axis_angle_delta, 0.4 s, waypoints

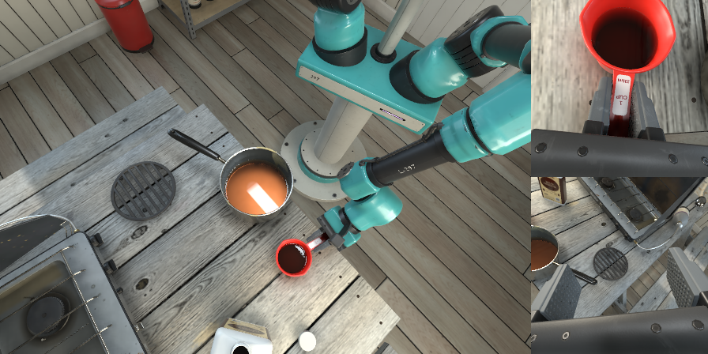R 518 -422 467, 86 28 -42, 47 -76 45, 94. L 657 84 45, 65 -35 -67, -47 -88 0, 19. Camera 819 -7 755, -33 -15 -93, -50 86 4

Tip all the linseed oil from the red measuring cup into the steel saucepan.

left position: 0.0 0.0 1.4; gripper: 0.0
